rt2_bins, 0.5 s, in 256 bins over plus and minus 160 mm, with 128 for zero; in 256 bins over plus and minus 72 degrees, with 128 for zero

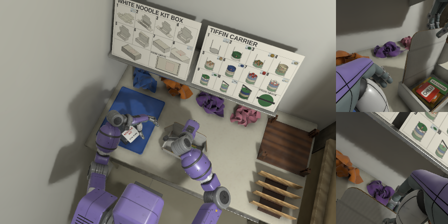R 613 5 1025, 21 -1 -98, 98 -2 21, 13, tips 15 31 124, 21 58 126, 4 60 126, -12 58 122. L 543 203 937, -19 -56 -81, -95 33 0, 88, tips 15 5 124, 21 -99 125, 4 -98 126, -13 -99 121. Base. Camera 157 -100 2332, 35 17 -92, 43 -90 -1

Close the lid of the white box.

0 128 128 128 128 128 128 255 127 133 128 128 124 128 128 122 127 128 125 127 128 128 128 128 128 128 21 128 128 128 128 128 128 128 128 128 128 128 128 128 128 128
